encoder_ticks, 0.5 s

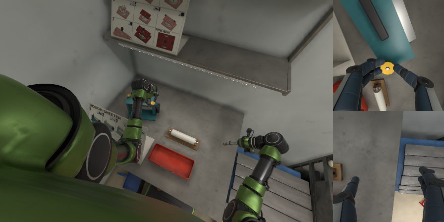R joints 12 6 97 41 -106 75, 518 -239 1003, 17 0 -98, 17 -98 3, 126, tips 0 -75 146, 12 74 147, -12 74 147. L joints 21 12 93 23 -72 143, 573 370 1024, 0 0 -100, 97 -25 0, 19, tips 0 19 144, 12 -16 146, -12 -20 146. Torso joints 816. Base. Head 26 57. Camera 98 32 1808, 48 23 -84, 44 -90 0
2187,2113,3151,2509,842,2896,126,0,-75,146,12,74,147,-12,74,147,2292,2179,3110,2312,1228,3680,19,0,19,144,12,-16,146,-12,-20,146,816,0,0,2048,2342,2699

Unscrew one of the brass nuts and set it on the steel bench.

2188,2113,3150,2509,842,2895,126,0,-75,146,12,74,147,-12,74,147,2257,2160,3139,2146,1291,3951,5,0,-13,126,12,8,134,-12,10,132,816,0,0,2048,2340,2699
